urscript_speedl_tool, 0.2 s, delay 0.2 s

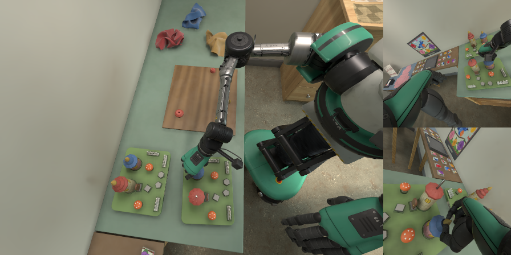R -5 679 106, 0 100 0, -76 0 -65, 5, tips 18 32 106, 18 59 108, 7 45 65, -10 43 57, -22 42 52. L 247 436 -27, 0 100 0, 92 0 39, 96, tips 15 12 123, 21 -106 124, 4 -106 125, -13 -107 122, -28 -104 102. Base. Camera 797, -3 92 39, 100 3 0

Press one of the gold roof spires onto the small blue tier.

speedl(in_tool([0.001, 0.002, 0.005, 0.00, 0.00, 0.00]), a=5) # right
rq_move(255) # right
set_thumb([-0.001, 0.011, -0.005]) # right
set_index([0.002, -0.007, -0.001]) # right
set_middle([0.000, 0.000, 0.000]) # right
set_ring([0.000, 0.000, 0.000]) # right
set_little([0.000, 0.000, 0.000]) # right
speedl(in_tool([0.000, 0.000, 0.000, 0.00, 0.00, 0.00]), a=5) # left
rq_move(0) # left
set_thumb([0.000, 0.000, 0.000]) # left
set_index([0.000, 0.000, 0.000]) # left
set_middle([0.000, 0.000, 0.000]) # left
set_ring([0.000, 0.000, 0.000]) # left
set_little([0.000, 0.000, 0.000]) # left
set_base([0.000, 0.000, 0.00])
